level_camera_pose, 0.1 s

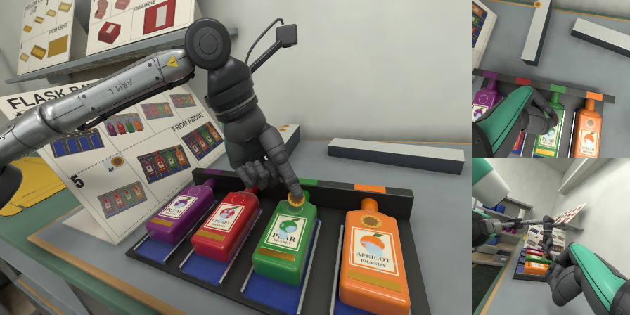R 276 143 84, -70 69 16, -48 -63 62, 0, tips 21 44 80, 17 47 124, 6 44 75, -10 40 67, -22 39 60. L 52 191 271, 42 74 -53, 10 -62 -78, 0, tips 15 -39 125, 17 -48 125, 6 -44 68, -10 -42 60, -21 -40 55. Base. Head 29 7. Camera 273, -7 42 91, 99 17 0
R569536271430569516452437562000t500500500i500500500m500500500r500500500l500500500 L513548318542574447510438422000t500500500i500500500m500500500r500500500l500500500 B500500500 E500500

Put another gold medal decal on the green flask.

Rt500501500i500499500m500499500r500500501 Lt500495499i500501500
